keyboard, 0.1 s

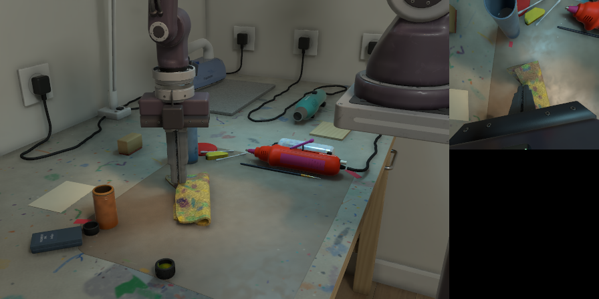R -83 343 708, 0 100 0, 100 0 -2, 2. Camera 381, 0 38 92, 100 1 0

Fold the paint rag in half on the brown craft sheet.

> a3 w1 x2
